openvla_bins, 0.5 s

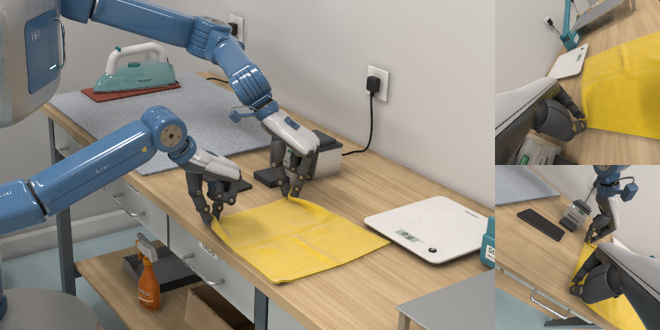R -82 112 1871, 0 91 41, 84 -23 50, 0, tips 20 55 177, 23 77 179, 9 64 90, -14 60 80, -31 59 72. L 111 61 1990, -2 92 39, -93 -15 32, 0, tips 23 -52 177, 25 -74 179, 9 -64 90, -14 -60 80, -31 -59 72. Camera 861, 2 -92 -39

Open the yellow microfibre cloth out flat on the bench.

128 128 128 128 128 128 31 126 98 134 123 157 134 127 125 137 128 126 137 128 126 136 128 128 128 128 128 128 34 125 156 135 122 95 135 128 129 138 128 130 137 128 130 136
